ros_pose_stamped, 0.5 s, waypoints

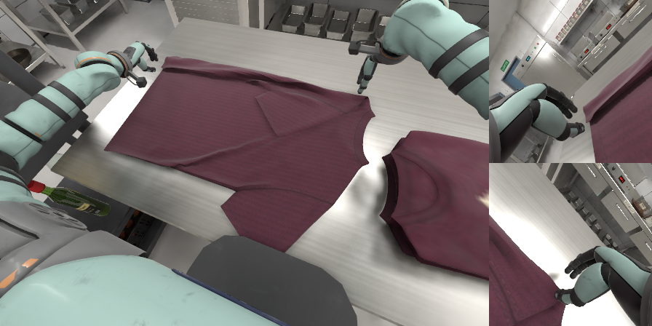R 670 -76 47, -18 0 -98, 98 0 -18, 29, tips 12 18 104, 18 60 105, 3 61 105. L 579 540 51, 49 8 -87, -85 -15 -50, 19, tips 12 -24 104, 17 -55 105, 3 -55 105. Base. Head 22 52. Camera 167 31 455, 39 23 -89, 37 -93 -8
right_pose: {position: {x: 0.6703, y: -0.0764, z: 0.0470}, orientation: {x: -0.704, y: -0.704, z: 0.063, w: 0.065}}
right_gripper: {position: 0.0295}
right_thumb: {thumb_x: 0.0123, thumb_y: 0.0184, thumb_z: 0.1044}
right_index: {index_x: 0.0176, index_y: 0.0602, index_z: 0.1050}
right_middle: {middle_x: 0.0035, middle_y: 0.0608, middle_z: 0.1048}
left_pose: {position: {x: 0.5787, y: 0.5404, z: 0.0511}, orientation: {x: -0.740, y: 0.621, z: -0.168, w: 0.195}}
left_gripper: {position: 0.0187}
left_thumb: {thumb_x: 0.0123, thumb_y: -0.0239, thumb_z: 0.1045}
left_index: {index_x: 0.0175, index_y: -0.0554, index_z: 0.1050}
left_middle: {middle_x: 0.0031, middle_y: -0.0549, middle_z: 0.1050}
base: {forward: 0.0000, left: 0.0000, turn_left: 0.000}
head: {pan: 0.384, tilt: 0.909}

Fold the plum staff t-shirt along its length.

right_pose: {position: {x: 0.5779, y: -0.0453, z: 0.1163}, orientation: {x: -0.705, y: -0.705, z: -0.055, w: -0.053}}
right_gripper: {position: 0.0473}
right_thumb: {thumb_x: 0.0132, thumb_y: 0.0093, thumb_z: 0.1045}
right_index: {index_x: 0.0176, index_y: 0.0696, index_z: 0.1051}
right_middle: {middle_x: 0.0035, middle_y: 0.0702, middle_z: 0.1049}
left_pose: {position: {x: 0.5247, y: 0.5317, z: 0.1188}, orientation: {x: -0.760, y: 0.637, z: -0.083, w: 0.098}}
left_gripper: {position: 0.0441}
left_thumb: {thumb_x: 0.0123, thumb_y: -0.0117, thumb_z: 0.1044}
left_index: {index_x: 0.0175, index_y: -0.0672, index_z: 0.1049}
left_middle: {middle_x: 0.0032, middle_y: -0.0681, middle_z: 0.1050}
base: {forward: 0.0002, left: 0.0000, turn_left: 0.000}
